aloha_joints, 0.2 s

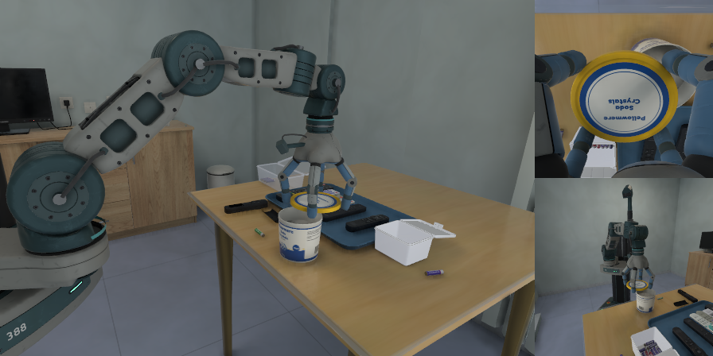R joints -20 -26 42 60 0 77 -43, 553 416 166, 0 0 -100, 0 100 0, 112, tips 0 -65 157, 66 0 158, 0 66 158, -65 0 158. Torso joints 525. Camera 619 -315 443, -23 93 -30, 97 24 1
[-0.357, -0.456, 0.741, 1.051, -0.005, 1.348, -0.753, 0.70, 0.000, -0.065, 0.157, 0.066, 0.000, 0.158, 0.000, 0.066, 0.158, -0.065, 0.000, 0.158, 0.525]

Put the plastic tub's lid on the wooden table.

[-0.327, -0.430, 0.753, 1.032, -0.001, 1.356, -0.814, 0.61, 0.000, -0.054, 0.157, 0.047, 0.000, 0.157, 0.001, 0.046, 0.157, -0.048, 0.000, 0.158, 0.525]
